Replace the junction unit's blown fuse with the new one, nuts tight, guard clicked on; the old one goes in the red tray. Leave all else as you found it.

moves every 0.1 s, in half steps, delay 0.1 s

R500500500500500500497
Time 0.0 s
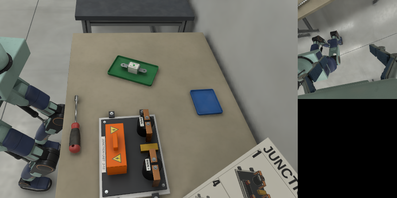C550 R392618328499600502500502400138e333535392

R510500500500504500500
R526500502500510500492
R547500501500518500500
R564500501500526500493
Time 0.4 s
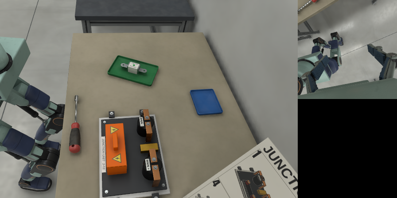C550 R397618328499600502492502400129e338532391

R571498502500530500500
R575498503500532500493
R575500505500532500500
R575500503498532500493
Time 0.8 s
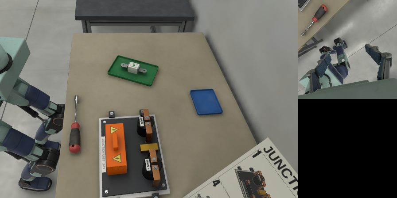C550 R413617329499600503468502405117e358527393

R573500505499530498500
R575498503499530498493
R576498501500530498500e642506552
R578500500500532500493
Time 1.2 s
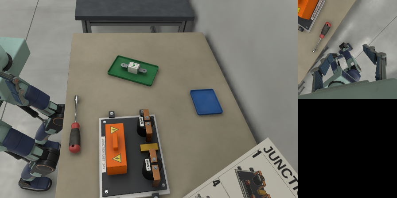C550 R430617330500600503447502415105e385526402

R574502499500532500500
R575502503499530498493
R575502505499530498500
R573500505500532498496
